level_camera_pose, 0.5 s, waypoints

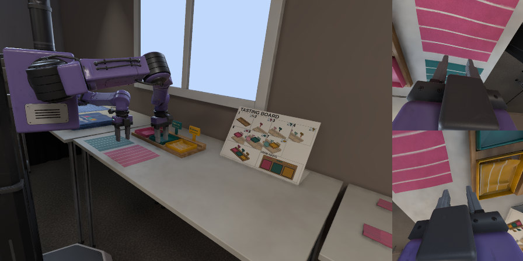R -149 380 1065, 6 100 6, 66 -8 75, 41. L -363 406 1104, 0 100 0, -67 0 -74, 44. Base. Camera 473, 2 29 96, 100 -8 0
R463595516506600506566492575041 L409601526500600500433500426044 B500500500

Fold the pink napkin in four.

R444604501500600500567500575044 L409609526500600500433500426044
